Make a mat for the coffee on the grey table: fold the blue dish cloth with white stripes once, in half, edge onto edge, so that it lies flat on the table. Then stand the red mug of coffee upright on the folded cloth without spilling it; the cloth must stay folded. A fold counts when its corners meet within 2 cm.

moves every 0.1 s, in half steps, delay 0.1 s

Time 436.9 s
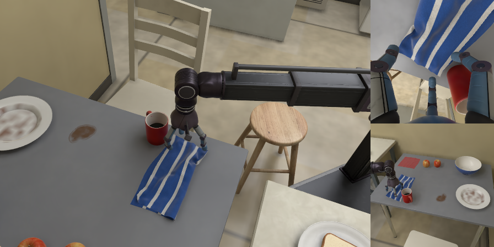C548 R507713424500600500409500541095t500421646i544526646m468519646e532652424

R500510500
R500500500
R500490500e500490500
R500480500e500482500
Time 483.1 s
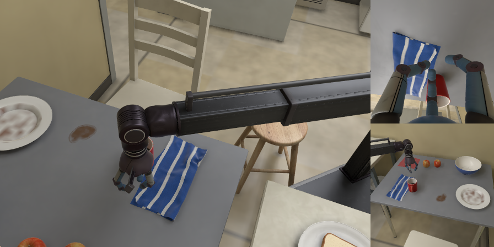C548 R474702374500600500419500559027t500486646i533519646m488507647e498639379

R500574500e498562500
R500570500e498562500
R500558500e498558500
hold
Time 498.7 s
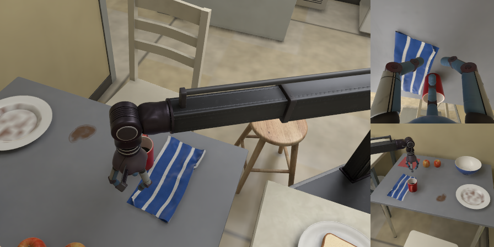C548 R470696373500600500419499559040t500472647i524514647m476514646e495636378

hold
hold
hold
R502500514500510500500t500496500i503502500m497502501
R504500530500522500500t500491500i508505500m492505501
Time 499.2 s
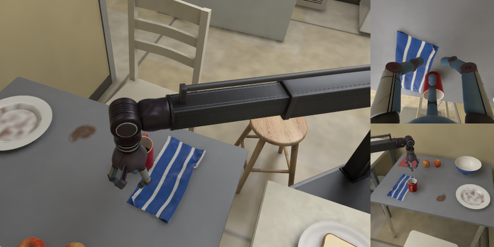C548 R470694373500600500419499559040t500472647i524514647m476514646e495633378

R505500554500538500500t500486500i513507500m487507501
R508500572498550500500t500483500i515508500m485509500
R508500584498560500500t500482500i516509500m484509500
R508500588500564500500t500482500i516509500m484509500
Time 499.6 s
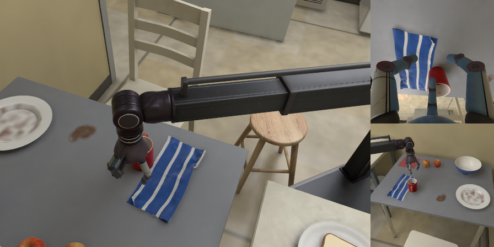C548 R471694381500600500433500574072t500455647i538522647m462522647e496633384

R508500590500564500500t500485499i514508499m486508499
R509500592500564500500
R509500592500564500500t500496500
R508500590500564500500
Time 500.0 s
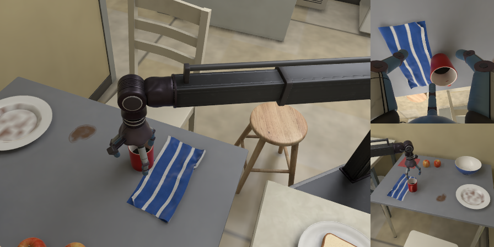C548 R472694397500600500466500594108t500437646i554531646m447531646e497633400

R508500576500556500500
R507500562500544500500
R505500538500528500500
hold
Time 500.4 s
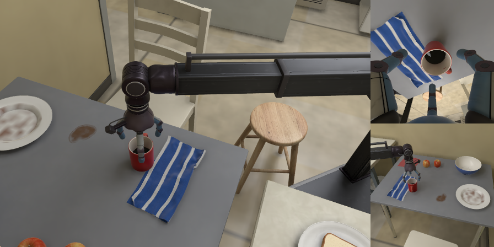C548 R473694407500600500491500600109t500437647i554531646m446531646e498633408

R501500508
hold
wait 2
R500504500
R500518500e498518498
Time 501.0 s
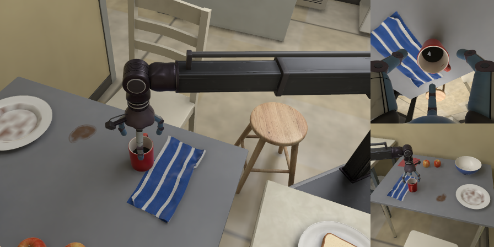C548 R473694409500600500495500600109t500437647i554531646m446531646e499633410

R500536500e498536498
R500552500e498550498
R500560500e498558500
R500556500e498556500
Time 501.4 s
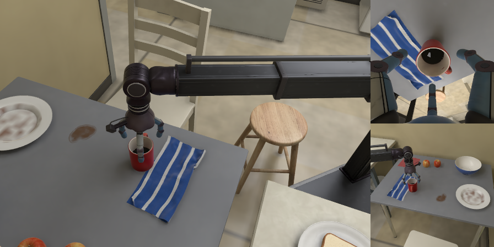C548 R473699409500600500495500600109t500437647i554531646m446531646e499637410

R500540500e498540500
hold
hold
hold
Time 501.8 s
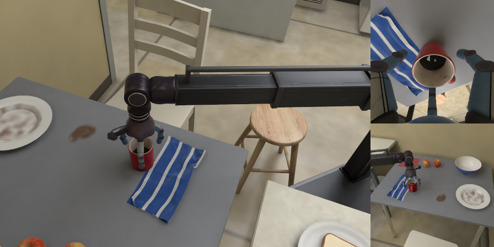C548 R473706409500600500495500600109t500437647i554531646m446531646e499644410

hold
Rt500505500i496498500m504498500
Rt500511500i491495500m508495500
Rt500512500i489494500m511493500
Ri489494500m511493500
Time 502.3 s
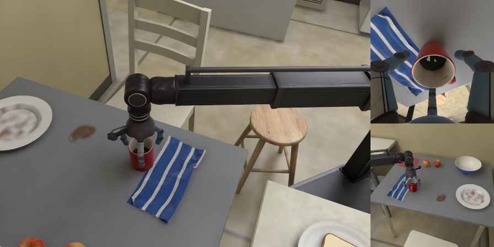C548 R473706409500600500495500600092t500447647i547527646m453527646e499645410

Rt500504499i489494500m511494500
Rt500503500i489494500m511494500
Rt500505500i501500500m510494500
Rt500509500i502501500m499501500
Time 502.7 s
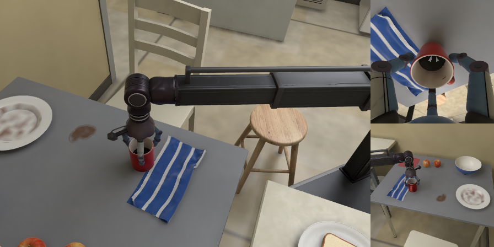C548 R473706409500600500495500600075t500451646i539522647m462521646e499645410

Rt500504500i499500500m501500500
Rt500506499i488494498m510494498
Rt500511497i479488495m521487494
Rt500517496i475486493m526484491
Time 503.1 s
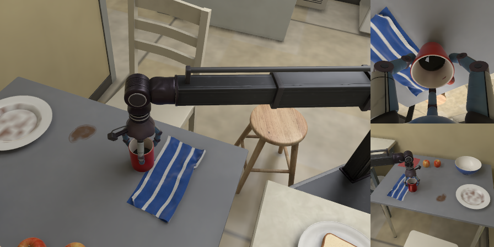C548 R474706409500600500495500600073t500454647i539523646m463522647e499645410

Rm525485492
Rm524486492
hold
hold
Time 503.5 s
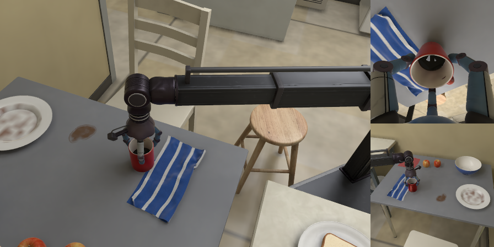C548 R473706409500600500495500600071t500454646i538522646m464521646e499645410

hold
hold
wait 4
Ri476489494m523485492
hold
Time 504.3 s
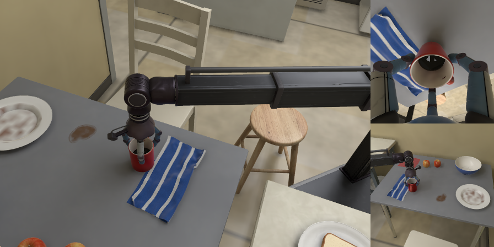C548 R473706409500600500495500600071t500454646i538522646m464521646e499645410

hold
R500498500
R500488500e498488498
R500472500e498472498
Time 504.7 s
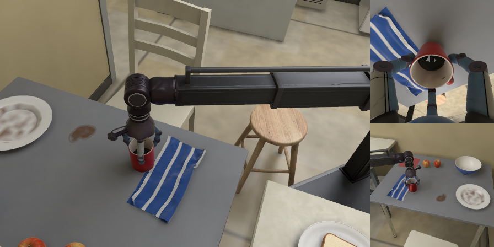C548 R473706409500600500495500600071t500454646i537522646m463520646e499645410

R500458500e498458498
R500454500e500454500
R500462500e500464500
Re500480500
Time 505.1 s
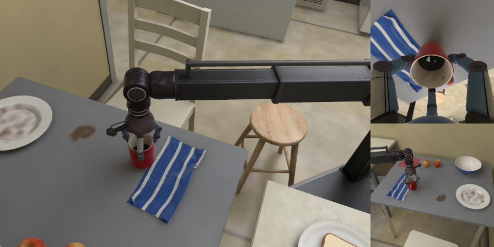C548 R473700409500600500495500600071t500454646i537522646m463520646e499638410

hold
hold
hold
R503498490
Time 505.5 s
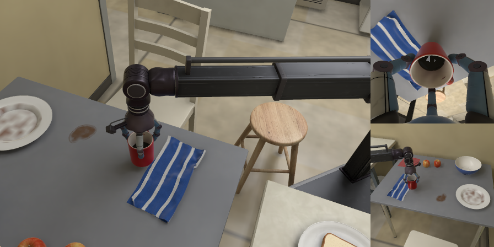C548 R473698409500600500495500600071t500454646i537522646m463520646e499637410

R505498479
R507498461
R509498446
R510500430
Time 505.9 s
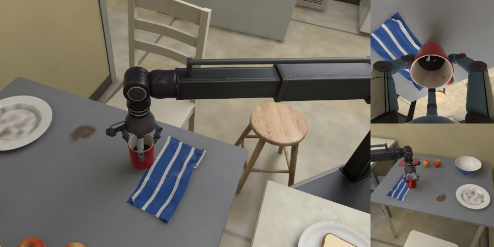C548 R474698405500600500495500600071t500454646i537522646m463520646e499637408

R514500415
R515500407
R515498405i478488494
R514498411
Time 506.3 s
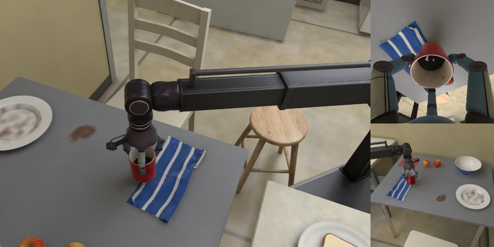C548 R476698390500600500495500600071t500454646i537522646m463520646e501637394

R514498423
R512500438
R508500454
R504500471
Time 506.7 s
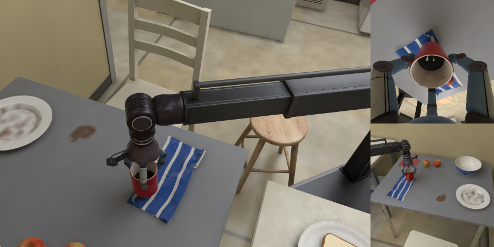C548 R478698379500600500495500600071t500454646i538522646m463520646e503637384

hold
R501498496
hold
hold
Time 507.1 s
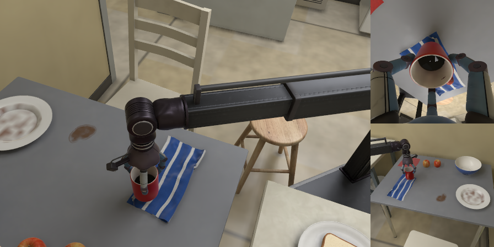C548 R478698378500600500495500600071t500454646i538522646m463520646e503637383

R500504500e498508500
R500516500e498520500
R500530500e498534500
R500538500e500542500
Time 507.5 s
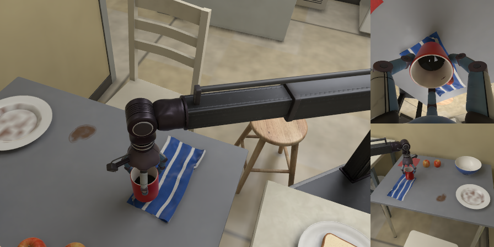C548 R478700377500600500495500600071t500454646i538522646m463520646e503637383

R500534500e500538500
Re500524500
hold
hold
